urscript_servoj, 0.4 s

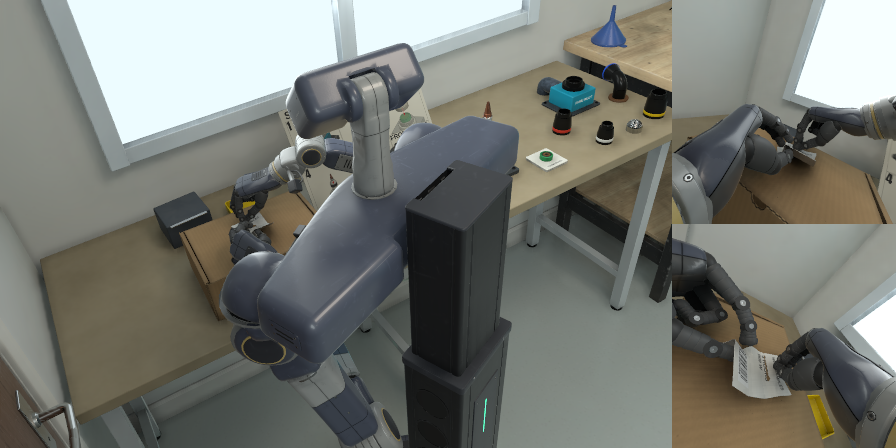R joints 55 60 -73 111 62 -59 4, 501 -95 969, 24 22 -95, 70 64 32, 0, tips 15 49 122, 24 53 126, 6 53 125, -10 42 58, -22 42 52. L joints 33 -25 -71 121 -59 -25 87, 428 -52 993, 66 -66 -36, -74 -50 -45, 8, tips 13 -36 123, 24 -58 125, 6 -60 125, -10 -42 57, -22 -40 52. Torso joints 531. Base. Camera -434 565 1807, 55 -56 -62, -77 -63 -11
servoj([0.9568, 1.0484, -1.2790, 1.9421, 1.0810, -1.0270, 0.0722]) # right
rq_move(255) # right
set_thumb([0.015, 0.049, 0.122]) # right
set_index([0.024, 0.053, 0.126]) # right
set_middle([0.006, 0.053, 0.125]) # right
set_ring([-0.010, 0.042, 0.058]) # right
set_little([-0.022, 0.042, 0.052]) # right
servoj([0.5818, -0.4294, -1.2394, 2.1067, -1.0265, -0.4378, 1.5150]) # left
rq_move(233) # left
set_thumb([0.013, -0.036, 0.123]) # left
set_index([0.024, -0.058, 0.125]) # left
set_middle([0.006, -0.060, 0.125]) # left
set_ring([-0.010, -0.042, 0.057]) # left
set_little([-0.022, -0.040, 0.052]) # left
set_torso([0.531])
set_base([0.000, 0.000, 0.0000])

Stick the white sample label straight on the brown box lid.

servoj([0.9513, 1.0376, -1.2956, 1.9270, 1.0683, -1.0216, 0.0655]) # right
set_thumb([0.016, 0.056, 0.119]) # right
set_index([0.022, 0.044, 0.123]) # right
set_middle([0.006, 0.047, 0.121]) # right
set_ring([-0.010, 0.043, 0.056]) # right
set_little([-0.022, 0.042, 0.051]) # right
servoj([0.5634, -0.4295, -1.2255, 2.1219, -1.0130, -0.4460, 1.5020]) # left
rq_move(207) # left
set_thumb([0.015, -0.030, 0.124]) # left
set_index([0.024, -0.062, 0.125]) # left
set_middle([0.006, -0.062, 0.125]) # left
set_ring([-0.010, -0.041, 0.063]) # left
set_little([-0.021, -0.040, 0.057]) # left
set_base([0.000, 0.000, 0.0002])
